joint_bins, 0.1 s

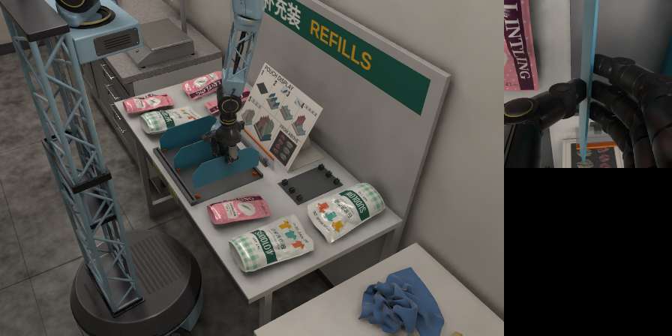R joints 47 73 2 120 -17 -8 -114, 368 -267 162, 0 12 -99, 9 99 12, 0, tips 0 -12 175, 30 9 178, 0 9 177, -30 8 178. Torso joints 989. Camera -360 -1431 1301, 44 61 -66, 81 -59 0

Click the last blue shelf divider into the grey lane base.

129 131 129 126 135 127 121 0 128 128 128 128 128 128 128 128 128 128 128 128 127
